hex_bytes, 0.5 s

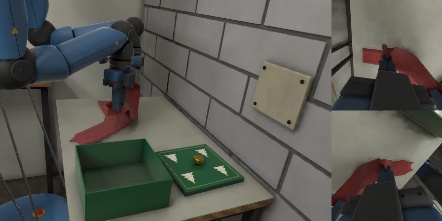R -114 322 778, 0 100 0, -51 0 -86, 4. L -108 324 1023, 0 100 0, 45 0 -89, 4. Base. Camera 437, 4 38 92, 99 -12 0

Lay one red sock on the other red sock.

70587295C800800800FC970E778951800800800FE6800800800
